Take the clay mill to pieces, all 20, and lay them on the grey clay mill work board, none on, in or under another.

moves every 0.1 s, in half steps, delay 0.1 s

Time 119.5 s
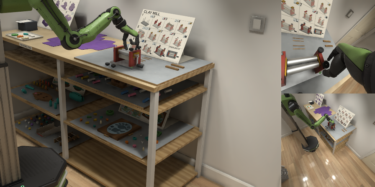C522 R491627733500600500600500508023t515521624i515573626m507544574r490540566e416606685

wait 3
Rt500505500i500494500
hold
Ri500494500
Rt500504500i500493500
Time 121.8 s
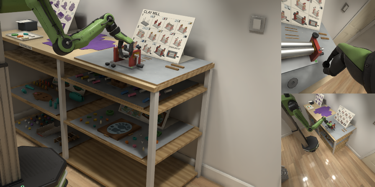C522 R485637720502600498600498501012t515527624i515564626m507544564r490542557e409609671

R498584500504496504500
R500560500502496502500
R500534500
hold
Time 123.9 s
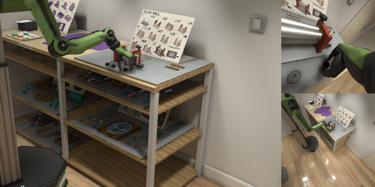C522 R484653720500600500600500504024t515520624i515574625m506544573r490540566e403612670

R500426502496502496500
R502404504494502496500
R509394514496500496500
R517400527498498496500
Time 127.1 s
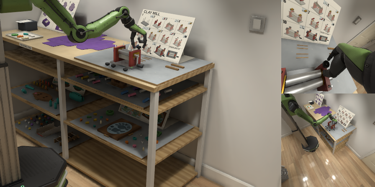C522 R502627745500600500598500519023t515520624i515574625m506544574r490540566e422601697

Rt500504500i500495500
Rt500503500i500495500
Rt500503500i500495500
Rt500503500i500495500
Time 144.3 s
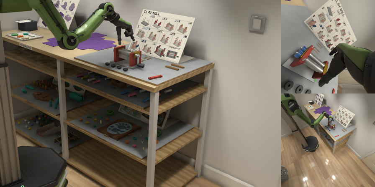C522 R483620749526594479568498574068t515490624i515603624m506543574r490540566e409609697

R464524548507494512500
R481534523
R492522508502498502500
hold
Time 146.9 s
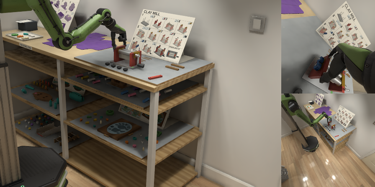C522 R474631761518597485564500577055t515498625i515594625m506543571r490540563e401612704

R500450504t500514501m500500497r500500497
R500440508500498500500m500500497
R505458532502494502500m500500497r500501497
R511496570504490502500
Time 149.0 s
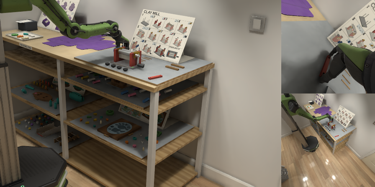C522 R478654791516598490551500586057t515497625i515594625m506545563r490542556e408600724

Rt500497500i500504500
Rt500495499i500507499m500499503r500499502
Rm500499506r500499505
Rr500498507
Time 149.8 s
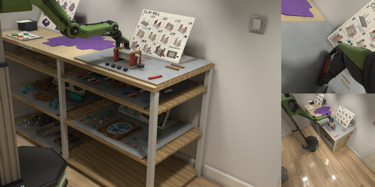C522 R478654791516598490551500586068t515491624i515603624m506544571r490540564e408600724

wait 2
R500498500
hold
R500494500
R500486500
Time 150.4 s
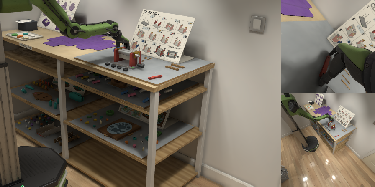C522 R478653791516598491551500586068t515491624i515603624m506544574r490540566e408600724

R500480500
R500476500
R500482500
hold
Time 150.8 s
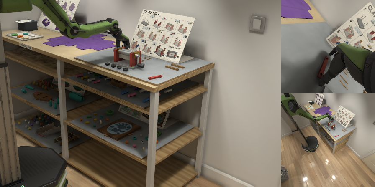C522 R478650791516598491551500586068t515491624i515603624m506544574r490540566e408600724

R500498500
hold
hold
R500478500t500502501i500497501
R498456500502500500500t500512501i500487501
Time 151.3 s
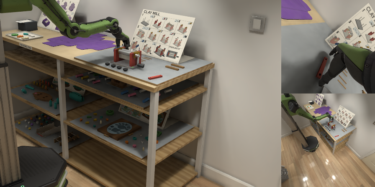C522 R478648791516598490551500586068t515491624i515603624m506544574r490540566e408600724

R496444494512504491500t500513501i500485501
R489448484521506483500t500510500i500489500
R481468469533510472500i500490500
R474488459542514466500i500489500
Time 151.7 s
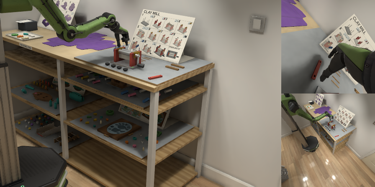C522 R477637790524597500553486584046t515504627i515588626m506544574r490540566e404604721

R470504453544514464500t500502498i500489500
R470506453544512466500t500508499i500495499
R470508453541512468500t500510500i500496500
R472508453539510470500t500511500
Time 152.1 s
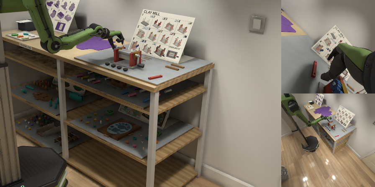C522 R472637781548584526553449568036t515509624i515576625m506544574r490540566e386616705

R472508453537506472500t500504500i500494500
R472508453537504474500t502521496i503476494m500499498r500501498
R472508453535502474500t500504500i500500499m500499501r500500501
R474508455533500474500i499508501m500500501r500500501
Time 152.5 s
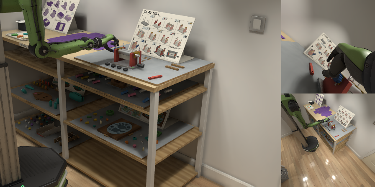C522 R467637773564564543543424549012t516525623i517561623m506543573r490541565e373620692

R476508457531498477500
R478508463527498479500
R485504479515498487500
hold
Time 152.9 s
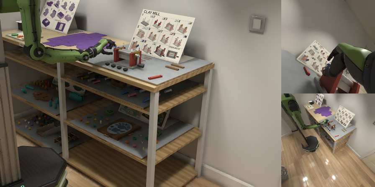C522 R462638765572543555529410532023t515520624i515574625m506544574r490540566e369620683

hold
hold
hold
R512500491
R521502483500498498500
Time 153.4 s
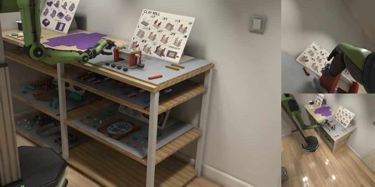C522 R462638764572542555529410531023t515520624i515574625m506544574r490540566e369620683

R527502479500496498500
R523500479
R513500487
hold
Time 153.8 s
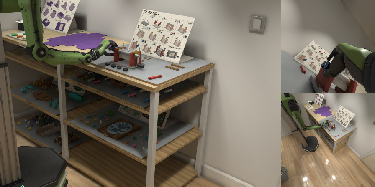C522 R467638760571541557527409532023t515520624i515574625m506544574r490540566e374620679

hold
hold
hold
Rt500506500i500495500
hold
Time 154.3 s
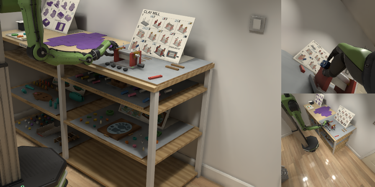C522 R467638760571541557527409532023t515520624i515574625m506544574r490540566e375620679

Rt500506500i500495500
Rt500505500i500495500
Rt500504500i500495500
Rt500504500i500495500
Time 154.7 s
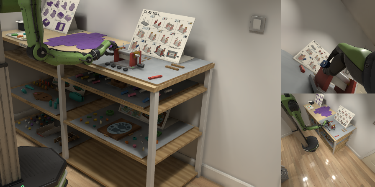C522 R467638760571541557527409532014t515527625i515568626m507544574r490540566e375620679

Rt500503499i500496499
Rt500510497i501490497m500500498r500500498
Rt501515495i502485495m500500497r500500497
Rt501512497i502489497m500500497r500500497
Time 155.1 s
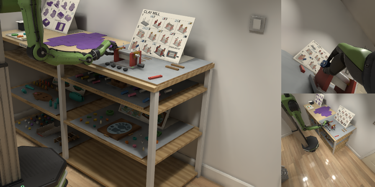C522 R467638760571541557527409532011t515528624i515566625m507544574r490540566e375620679

R494500506t501507498i501493498m500500497r500500497
R483500515500502500500m500500497r500500497
R475500525496504504500m500500497r500500497
R475502529488504511500m500500497r500500497
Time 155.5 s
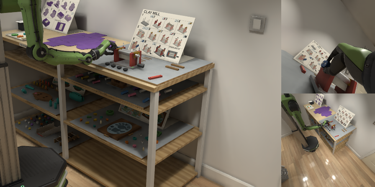C522 R466638761571541556527409532011t515528624i515566625m507544569r490540561e373620680

R483502527479504517500
R493504520473502521500m500500497r500501498
R503504516469500525500t500508498m500500497
R505504514467500528500r500501499
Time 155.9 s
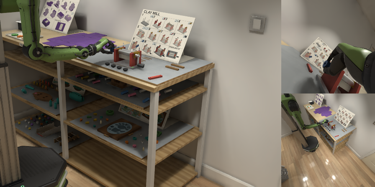C522 R462639767568556548538418543011t515528624i515566625m507544566r490541558e368620684

R507504516465498528500t500507499m500501499r500501499
R505506518465496528500r500501499
R505506518465494528500
R505506518465494530500
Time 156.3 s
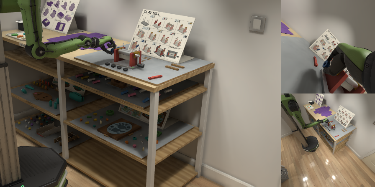C522 R463641769554578532551440561012t515528624i515566625m507545564r490542557e371620689

R507508518463492532500
R507508518459490532500
R505516516463490530500
R505532514471492525500
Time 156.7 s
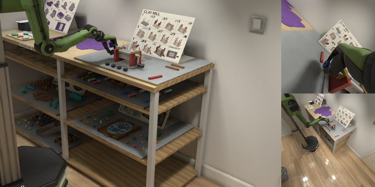C522 R463643772534594511557470576012t515528625i515566625m507545564r490542557e381618700

R502542508481496517500
R500538502492498508500
R498526500498500502500
hold
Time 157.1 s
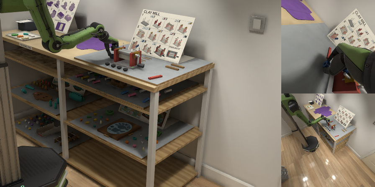C522 R463651773521598498557489582012t515528625i515566625m507545564r490542557e387616705

R500502500
hold
hold
R500500500t500504499i500497499
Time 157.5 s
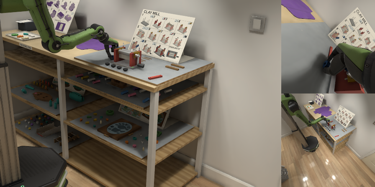C522 R463652773521598498557489582012t515528625i515566625m507545564r490542557e387616705

Rt501500500i500500501
Rt500498500i500501500
Rt500497500i500502500
Rt500496500i500503499
Rt500493500i500507500m500500502r500499502
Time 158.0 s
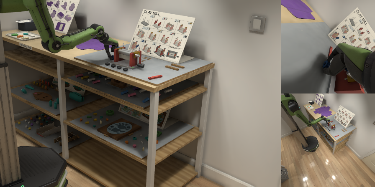C522 R463652773521598498557489582015t515526625i515568625m507545564r490542557e387616705

Ri500505500m500499505r500499505
Rm500498507r500499505
Rt500499500m499499507r500499506
hold
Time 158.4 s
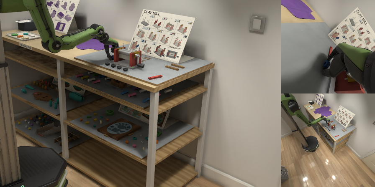C522 R463652773521598498557489582023t515520625i515573625m507544569r490541561e387616705

Rm500500503r500499503
R500498500r500500502
R500488498504500496500
R500468496511500487500
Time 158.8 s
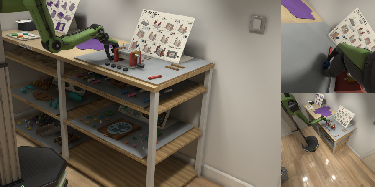C522 R463652773521598498557489582024t515520625i515574625m506543574r490540565e387616705

R500460494521502475500
R500464490530502463500
R499474488534502456500
R501480488534504456500
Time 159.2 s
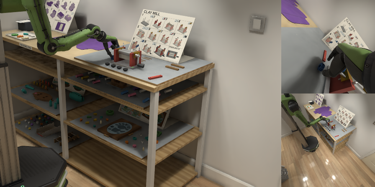C522 R464645773537592511554469578023t515520625i515574625m507543574r490540566e380618700

R503484488532502458500
R504486490530502459500
R502486490528502461500
R502488492526502465500
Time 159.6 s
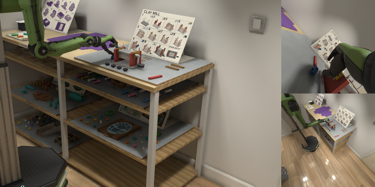C522 R465640771563572530541437566023t515520625i515574625m507543574r490540566e372620691

R502492494519500473500
hold
R500498500502500496500
hold
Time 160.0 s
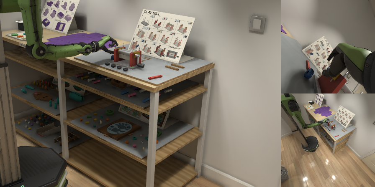C522 R466638770575555537528423556023t515520625i515574625m507543574r490540566e370620689

hold
R510500492
R521500485
R527498481
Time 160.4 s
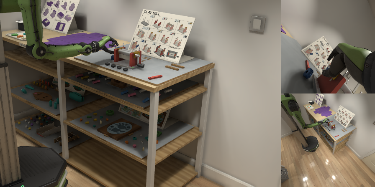C522 R467638769575554538528422556023t515520625i515574625m507543574r490540566e371620688

R523498481
R513500487500500500500
hold
R500500500500500500500
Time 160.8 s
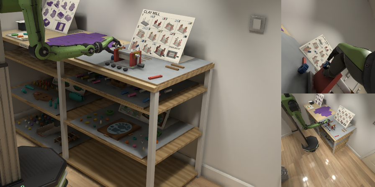C522 R471637766575554538528422556023t516520625i515574625m507543574r490540566e375620685

hold
Rt499504500i500496500
Rt499505500i500495500
Rt499505500
Rt499505500i500495500
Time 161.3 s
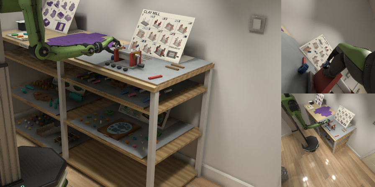C522 R471637766575554538528422556019t516523625i515571625m507543574r490540566e375620685

Rt499505500i500496500
Rt499506499i500495500
Rt499506499i500495500
Rt499504499i500497499
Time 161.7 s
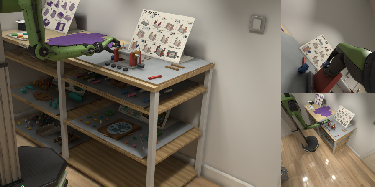C522 R471637766575554538528422556014t516526625i515567625m507543574r490540566e375620685

Rt499510497i501491497m500500498r500500498
Rt500511497m500500497r500500497
R498498502t499509498i501494499m500500497r500500497
R488498511m500500497r500500497
